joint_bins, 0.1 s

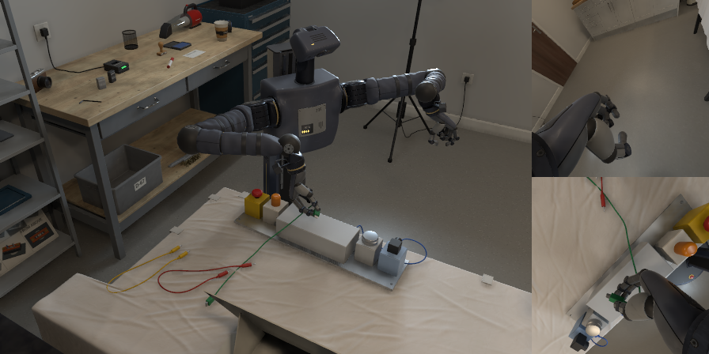R joints 109 65 -101 125 -93 70 27, 506 -214 168, 73 47 -50, -40 -31 -86, 6, tips 15 45 123, 23 67 125, 6 67 125, -10 43 56, -22 42 51. L joints 112 71 -92 124 76 -112 120, 445 359 218, 9 -16 -98, -32 -94 12, 16, tips 17 -25 107, 17 -69 108, 6 -43 74, -10 -40 66, -21 -39 59. Torso joints 545. Base. Camera 1505 -896 1081, -75 37 -55, 45 89 0

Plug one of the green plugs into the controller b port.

126 125 129 133 120 125 142 0 128 128 128 128 128 128 128 128 128 128 128 128 128 128 128 128 128 128 128 128 128 128 43 128 128 128 128 128 128 128 128 128 128 128 128 128 128 128 128 128 128 128
